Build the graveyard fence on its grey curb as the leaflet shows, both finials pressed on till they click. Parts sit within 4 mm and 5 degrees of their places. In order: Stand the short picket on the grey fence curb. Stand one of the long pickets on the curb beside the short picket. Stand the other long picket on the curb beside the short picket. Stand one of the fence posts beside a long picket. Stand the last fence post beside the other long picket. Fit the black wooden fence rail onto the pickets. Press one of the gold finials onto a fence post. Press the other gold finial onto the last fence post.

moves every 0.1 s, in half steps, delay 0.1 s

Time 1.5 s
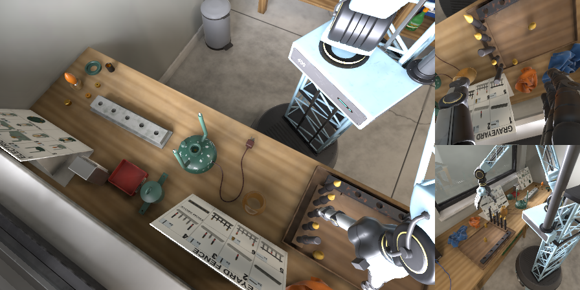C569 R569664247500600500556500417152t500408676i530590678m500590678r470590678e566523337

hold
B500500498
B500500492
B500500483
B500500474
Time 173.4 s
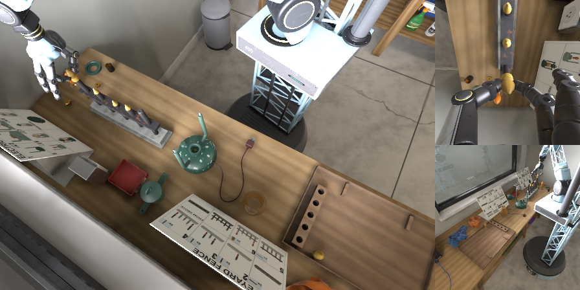C569 R345678395498600495451495413015t500479674i530599675m500517677r470594677e449554397

R500504500
R502506500
R502504500
R502502500
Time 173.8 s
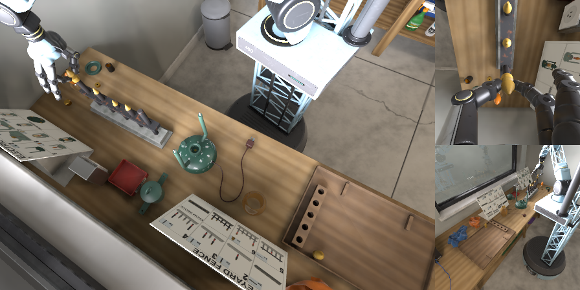C569 R345679395498600495450495413015t500479674i530599675m500517677r470594677e448554397

R500504500
hold
hold
R500500500
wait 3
Rt500514495m500479491
Rt500502499m500496499
Rt500499500m500501500
hold
Rt500499500
Rt500499500m500501500
Rt500496500m500503500
Rt500490500i500512493m500511500r500514493
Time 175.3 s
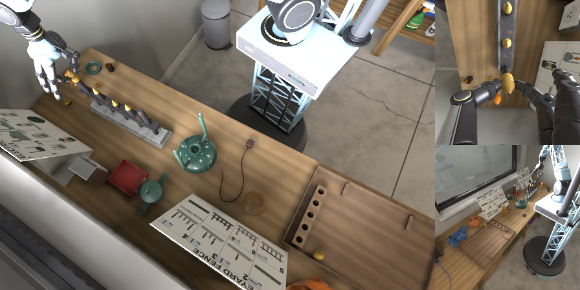C569 R345679395498600495450495413019t500477674i530599675m500520677r470594677e448554397

Rt500484501i500515491m500516500r500517491
Rt500487501i500515490r500517490
Rt500494501i500512491m500506501r500514490
Rt500499501i500511491r500512490
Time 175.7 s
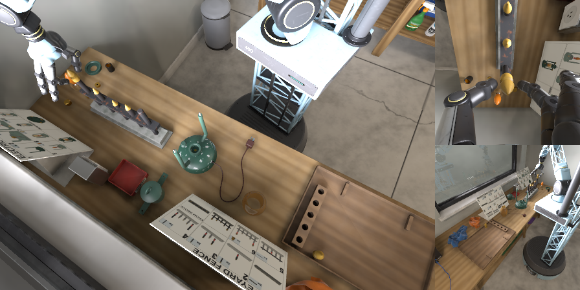C569 R345679395498600495450495413045t500465675i530611668m500533677r470609669e448554397

R500496500i500510492m500499501r500511491
R500488500
R500478500t500501500m500499500r500505496
R500466500i500501499
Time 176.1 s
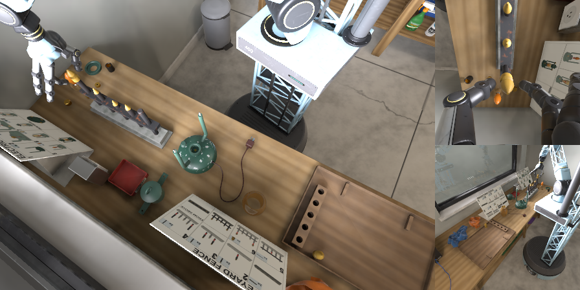C569 R345678395498600495451495413047t500464676i530624658m500534678r470622659e449554397

R500460500
R500456500
R500458498
R500464498
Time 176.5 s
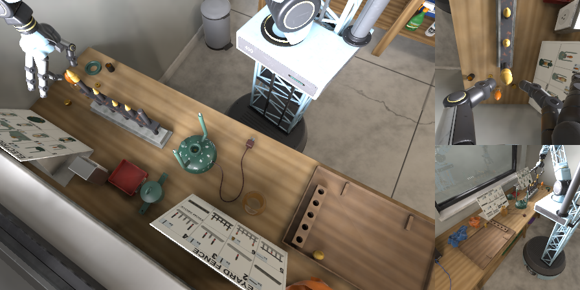C569 R345670395498600495451495413047t500464676i530624657m500534678r470624657e451551398

R500476500
hold
hold
hold
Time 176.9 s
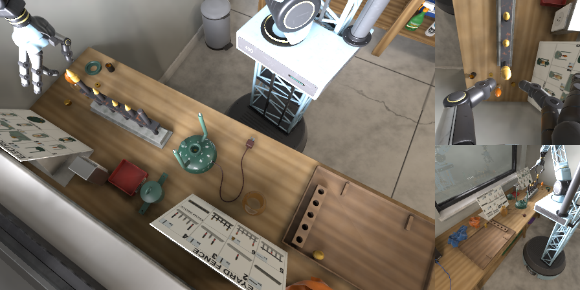C569 R345665395498600495450495413047t500464676i530624657m500534678r470625657e453549398

R515496491
R530492485500498500500
R547486474500496500500
R557484467500496500500
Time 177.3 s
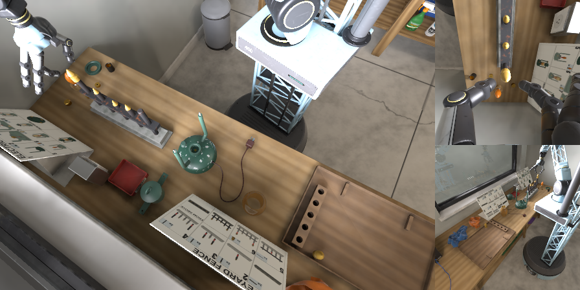C569 R348664394498600495451495413047t500464676i530624657m500534678r470625657e455547398

R570484460500496500500
R579484455500496500500
R583484451500494500500
R583488451500494500500
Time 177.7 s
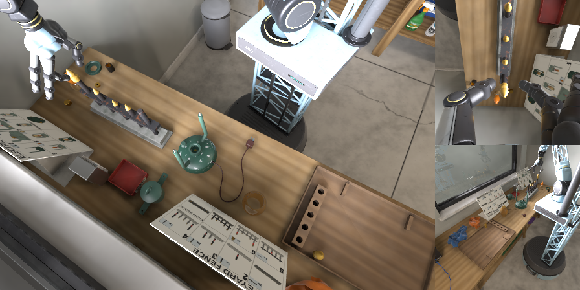C569 R361661385497600495454494412047t500464676i530624657m500534678r470625657e465538395

R583492453500490498500
R582496455500486498500
R582498455500484498500
R583498451500486498500e553470489
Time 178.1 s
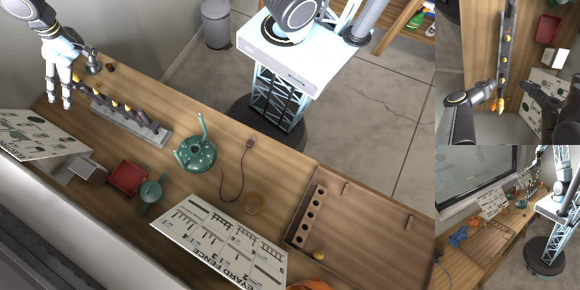C569 R378659376497600495460494409047t500464676i530624657m500534678r470625657e478529393

R585496450500486498500
R585498450500486500500
R585498452500484500500
R583496453500484498500
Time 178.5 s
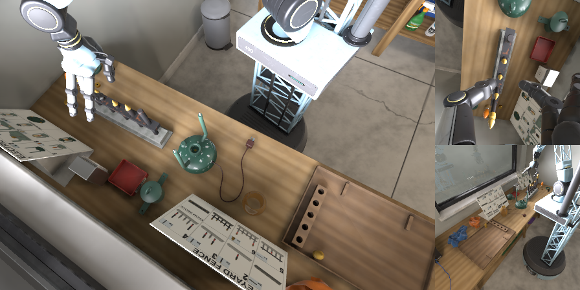C569 R396659365498600495470494405046t500464676i530624657m500534678r470625657e489523392

R583498453500486498500
R585502452500486498500
R587502452500484498500
R587500452500484498500
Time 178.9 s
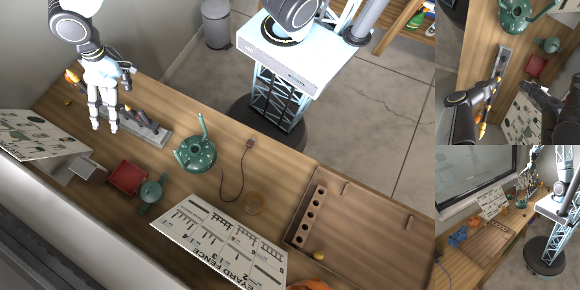C569 R413659355498600495480495402046t500464676i530624657m500534678r470625657e499518392

R585498450500486500500
R583496451500486500500
R585496452500484498500
R585496450498484498500
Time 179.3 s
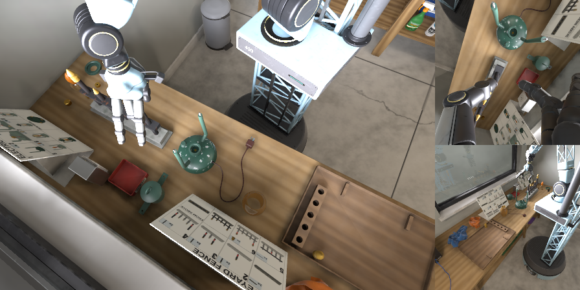C569 R431658344499600495491495401046t500464676i530624657m500534678r470625657e508515392

R581498449498486498500
R579498449500486500500
R579500447500484498500
R579502445500480498500
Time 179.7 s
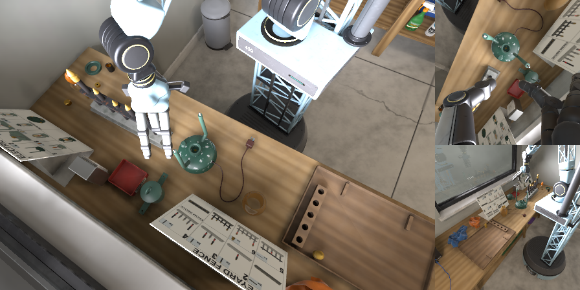C569 R448658334500600495502495400046t500464676i530624657m500534678r470625657e516513393

R577504445500478498500
R575506445500478500500
R578508443498478500500
R580510443498476498500
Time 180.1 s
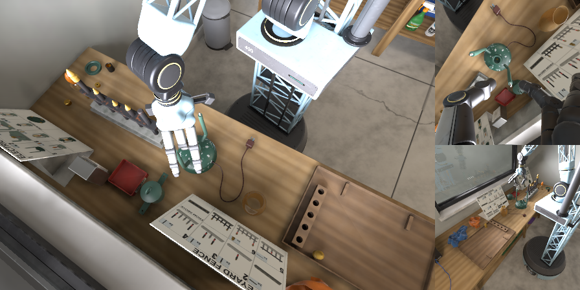C569 R464659322501600495517495402046t500464676i530624657m500534678r470625657e520512391

R578512441500476498500
R574514439500476500500
R576514439498476500500
R576516443498476498500
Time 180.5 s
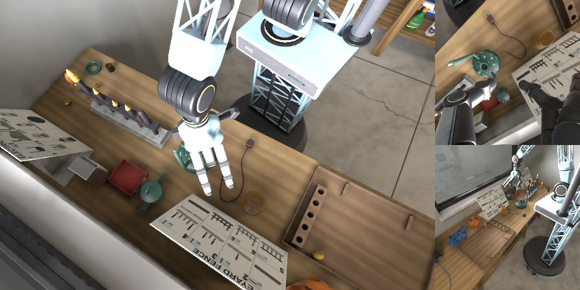C569 R480661309501600496534495406046t500464676i530624657m500534678r470625657e521513386

R573518445498476498500
R574520441500476500500
R576520441500476500500
R576520443498478500500e510516455
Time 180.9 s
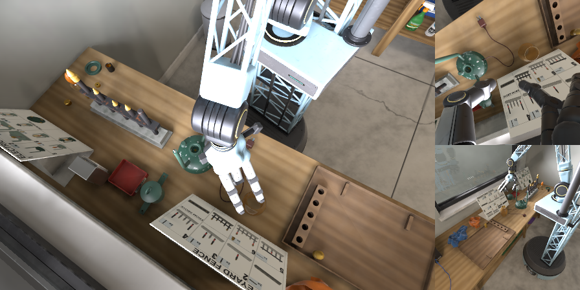C569 R496665297502600496550495413046t500464676i530624657m500534678r470625657e522516378

R571522444498478498500
R569524444498478498500
R569526444498480500500
R571526444498482500500
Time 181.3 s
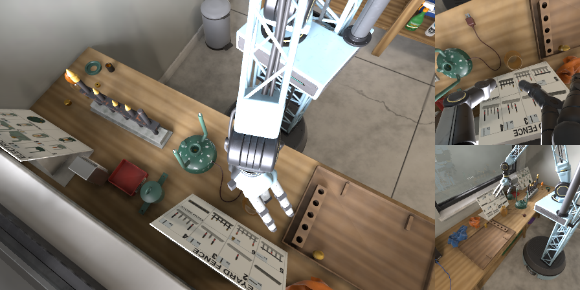C569 R511670284504600496563495423046t500464676i530624657m500534678r470625657e523519368

R573528447500484500500
R571532444500486500500
R573536445498486500500
R573536447498486498500
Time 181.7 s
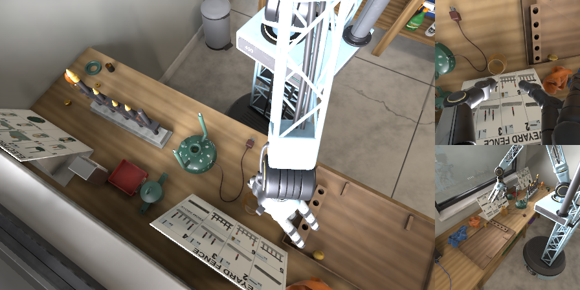C569 R526676272504600497572495431046t500464676i530624657m500534678r470625657e525525356

R571538446498486500500
R567542446498486500500
R569546446498486500500
R567548450498486500500
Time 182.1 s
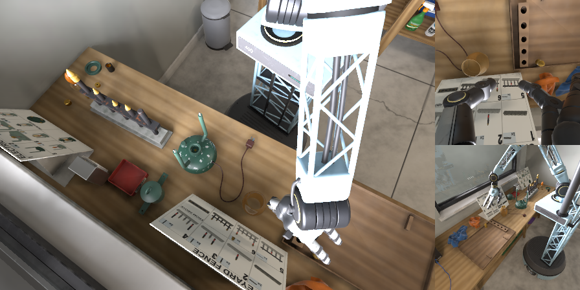C569 R541684261504600497579495438046t500464676i530624657m500534678r470625657e529533344

R565552454498486500500e529546442
R562556458498486500500
R560558459498490500500
R556560459498494498500
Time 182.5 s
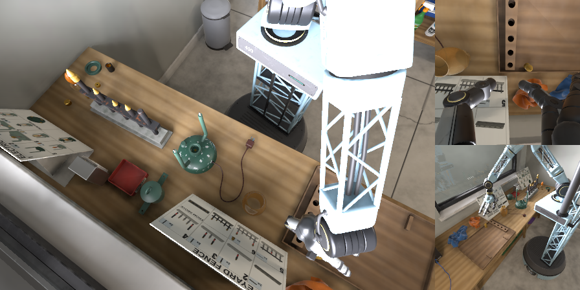C569 R555695250504600498585495447046t500464676i530624657m500534678r470625657e534543331

R554562461
R552566465
R547564470
R539558473
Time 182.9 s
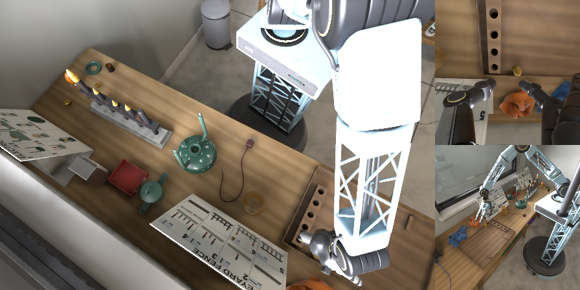C569 R566708242505600498586495449046t500464676i530624657m500534678r470625657e540555320

R528546479
R520536484
R511520491
hold
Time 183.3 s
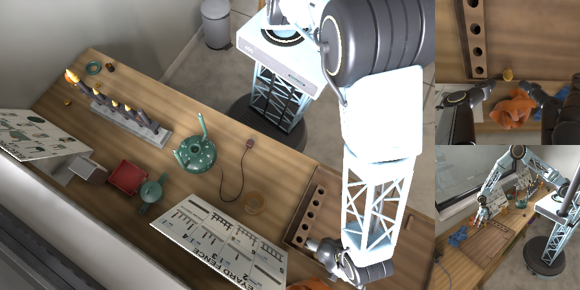C569 R573719237505600498586495449046t500464676i530624657m500534678r470625657e545564313

hold
hold
hold
hold
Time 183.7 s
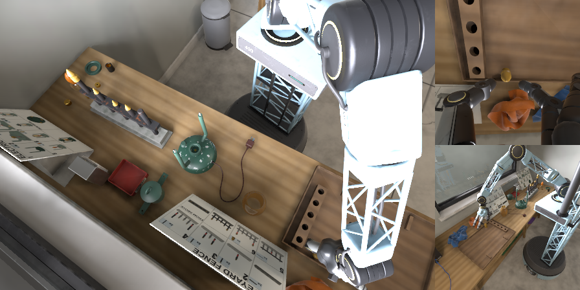C569 R573720237505600497586494449046t500464676i530624657m500534678r470625657e545565313

R498504498t500504500m500496500
R499512494t500506499i500498501m500490498r500498502
R498522496t500501500i500501500m500499500r500501500
R500530498t500503499m500496499r500500501
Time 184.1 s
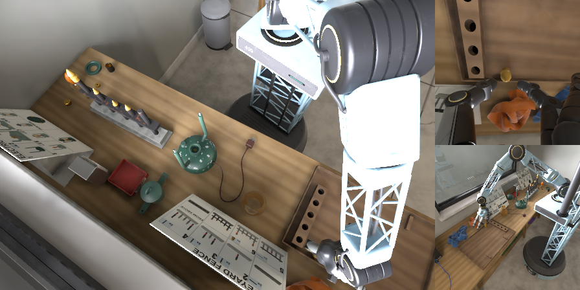C569 R573721236505600497586494449038t500467676i530623658m500528677r470624657e545566312

R500534500t500500501m500502501r500500499
R500536502
R498534502r500501499
R498528500m500501500
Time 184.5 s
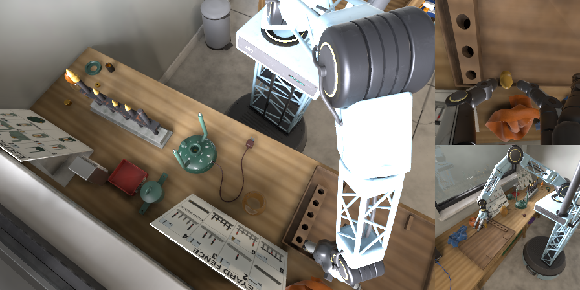C569 R573729236505600497586494449038t500468676i530625657m500529678r470624657e545571309

R498520500
R500516500
R500508500t500500499
hold
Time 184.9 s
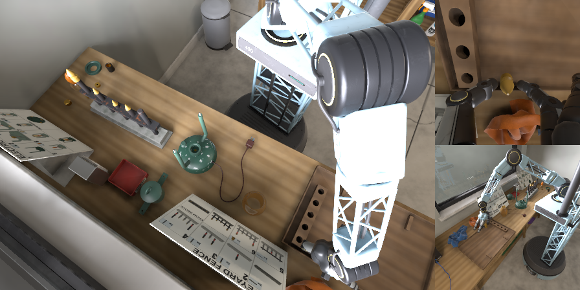C569 R573733236505600497586494449039t500468676i530625657m500530678r470625657e546574307

hold
Rt500502500m500498500
Rt500504500m500495500
hold
Rt500504500m500495500
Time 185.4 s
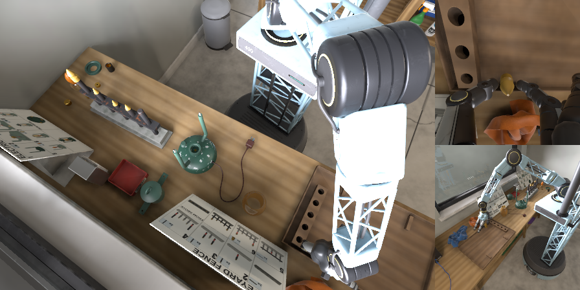C569 R573733236505600497586494449034t500470676i530625657m500527678r470625657e546574307

Rt500504500m500495500
Rt500504500m500495500
Rt500504500m500495500
Rt500504500m500495500
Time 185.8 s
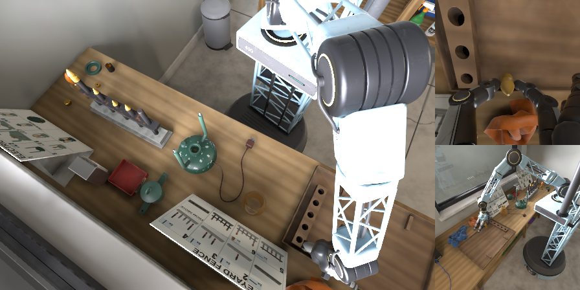C569 R573733236505600497586494449025t500474676i530625657m500522678r470625657e546574307

Rt500501500m500499500
Rt500504498i500497503m500493497r500497503
Rt500506499i500496504m500491497r500495504
Ri500495505r500494505
Rt500505499i500495504m500493498r500495504
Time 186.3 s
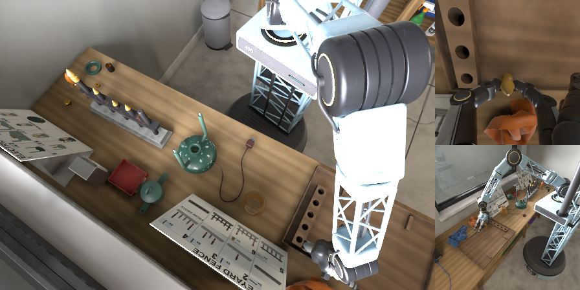C569 R573733236505600497586494449020t500476676i530622659m500519677r470621660e546574307

Ri500498501
Rr500498502
R500500500i500499501
hold
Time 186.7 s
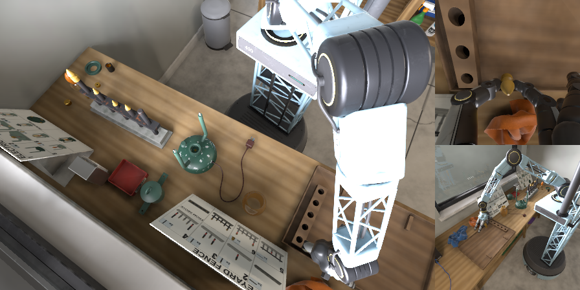C569 R573733236505600497586494449020t500476676i530619661m500519678r470618663e546574307

R500498500
hold
R500496500
R500496500
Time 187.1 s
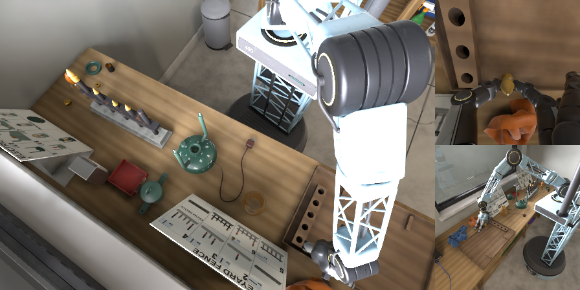C569 R573733236505600497586494449019t500476676i530618663m500519678r470617663e546574307

R500494500t500506498m500491497r500499501
R500492500
R500492500t500508497i500499501m500489496
Rm500488496
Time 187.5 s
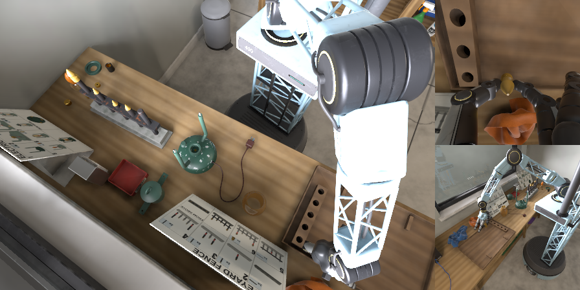C569 R573731235505600497586494449019t500477676i530617663m500518678r470617664e546573308

R500498502t500509497m500487495r500501499
Rt500510497i500500499m500486495
Rm500485494r500499500
R500496500t500511496i500500499m500483494r500497502
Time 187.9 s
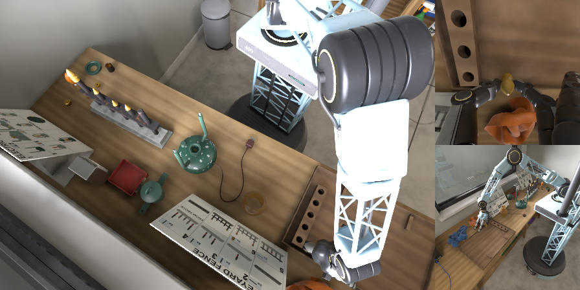C569 R573731236505600497586494449018t500477675i530615665m500518678r470617664e546573308

R500484500t500512496i500502498m500482493r500495503
R498466502i500503498m500481493r500494504
R496446504t500513495m500480492r500494504
R493432505e501454528
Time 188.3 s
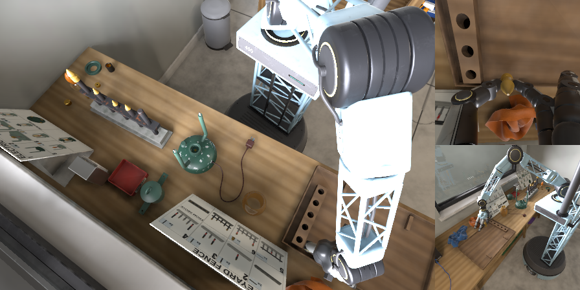C569 R573726236505600497586494449017t500478675i530612668m500518678r470611667e545570309

R487422511500506500500t500515495i500502499m500478491r500496502
R476418520502512500500
R459418530502514500500t500516494i500499501m500476490r500497502
R446422539502514500500t500516493i500498501m500475488
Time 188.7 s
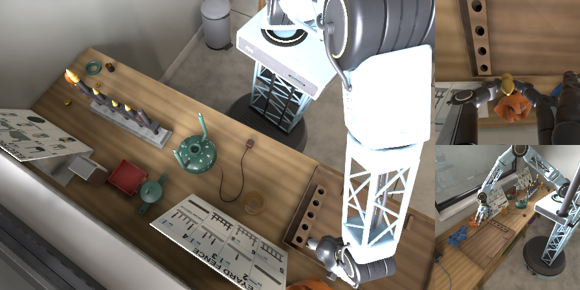C569 R569710239505600497583494445016t500478675i530614666m500518678r470606670e544559317

R442428545502516500500t500517493i500497502m500474488r500498502
R439434547502516500500m500473487r500497502
R439440549502516500500t500518493i500495503m500472487
R437442550502518502500t500519492m500471486r500497501
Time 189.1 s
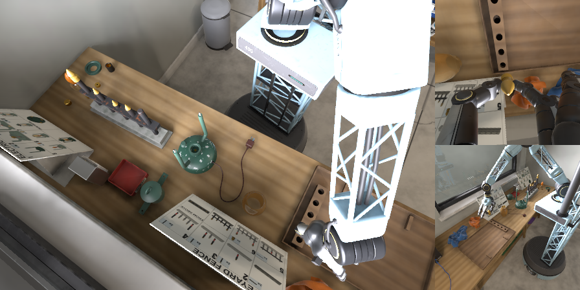C569 R557696248505600496576494436016t500478675i530612667m500518678r470604672e539545329

R437446552502520502500i500495503m500470485r500497501
R437448552502520500500t500520491i500495503m500469484r500497501
R435448554502520500500t500521491i500494503m500468484r500498501
R432448558502520500500t500522490i500495503m500467483r500498501
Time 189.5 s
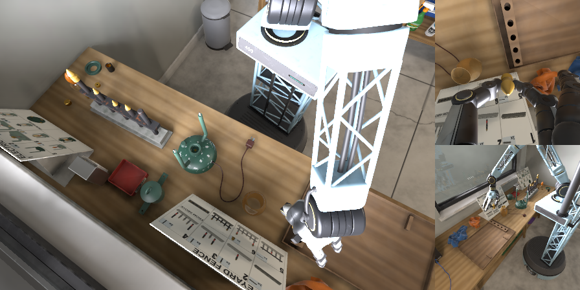C569 R544684259504600496567494426016t500478675i530606671m500517677r470601673e534534341

R430452560502522500500i500495502m500466483r500498501
R424458557502522500500t500523490i500495502m500465482r500497501
R422462557502522500500t500524489m500464481r500497502
R424466559502520500500i500496502m500463480r500497502
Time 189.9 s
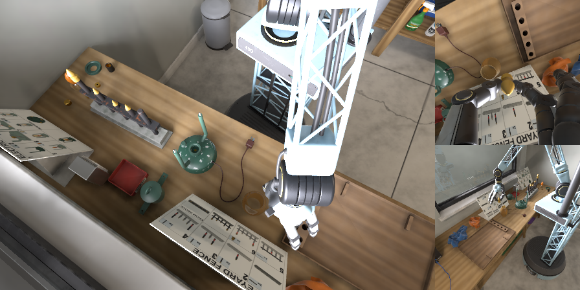C569 R529675272503600495554494416015t500479675i530599674m500517677r470598674e531525355

R426470561502520500500
R426474559502522500500
R424476557500522500500
R425478555500524502500
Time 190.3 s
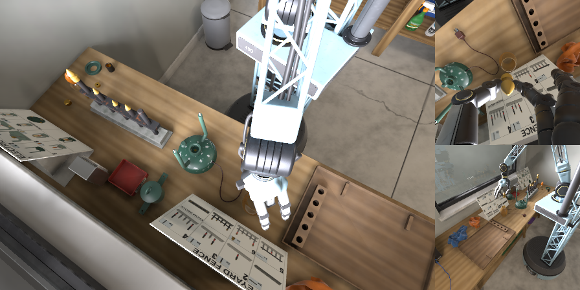C569 R514669284503600495540495409015t500479675i530596676m500517677r470596676e528519368

R422480557502524502500
R422482557502524500500
R422486557502524500500
R420486557502526500500
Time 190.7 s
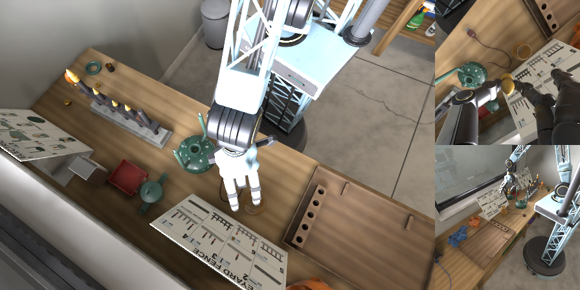C569 R497665297501600495524494403015t500479675i530596676m500517677r470596676e526515377

R422484559502526500500
R420482559500524500500
R420482559500524502500
R420484559502524502500
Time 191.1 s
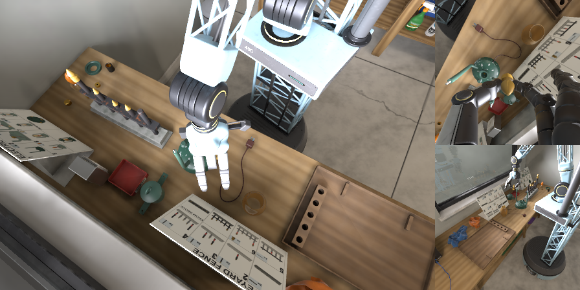C569 R481661309501600494506494400015t500479675i530596676m500517677r470596676e524513385

R422488557502524500500
R424492559502526500500
R422492561502526500500
R420492559500524502500
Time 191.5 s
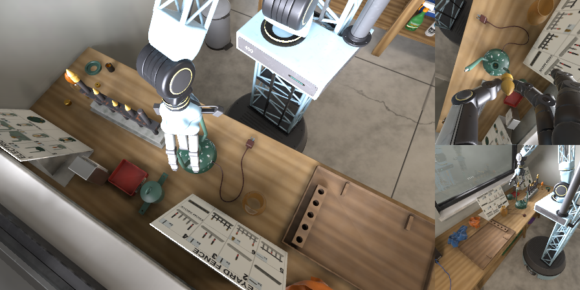C569 R465659322500600495488495401015t500479675i530596676m500517677r470596676e522512389

R418496559500522502500
R418502559500522500500
R416506556502522500500e473508489
R416510556502522500500
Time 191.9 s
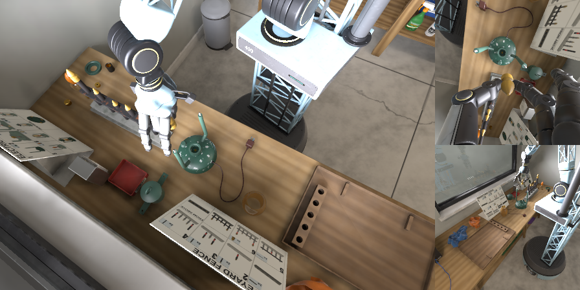C569 R448658334499600495471495404015t500479675i530596676m500517677r470596676e518513392

R420512557500520500500
R420516557500522500500
R421518553500520500500
R423520545500518500500
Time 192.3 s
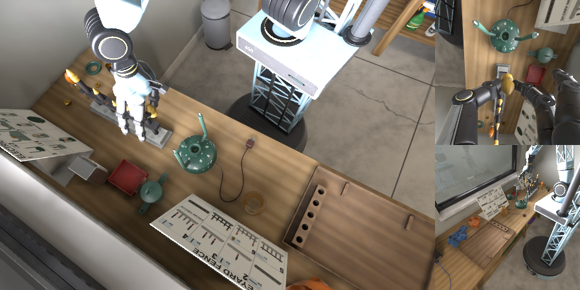C569 R431661346499600495457495410015t500479675i530596676m500517677r470596676e510515390

R432530540502512500500
R443538535
R458540524500500502500
R472532516
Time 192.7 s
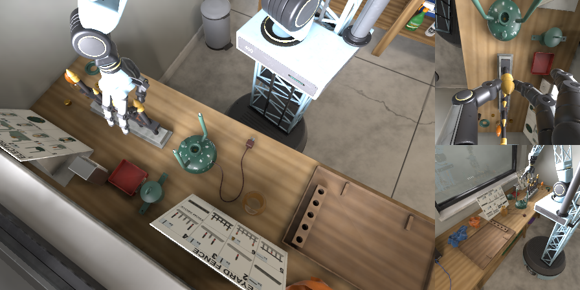C569 R418668354500600496451496413015t500479675i530596676m500517677r470596676e499519387

R487518509
hold
R500500500
hold
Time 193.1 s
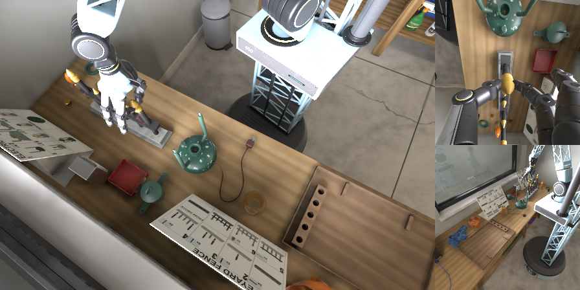C569 R415671356499600495451495413015t500479675i530596676m500517677r470596676e495522386

hold
hold
R500498502502500498500
R500500502
R500502500
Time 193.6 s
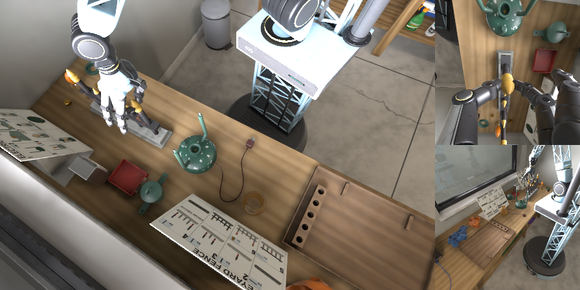C569 R415671356499600496451496413015t500479675i530596676m500517677r470596676e495522385

R500504498
R500504498
R500506500
R500506500
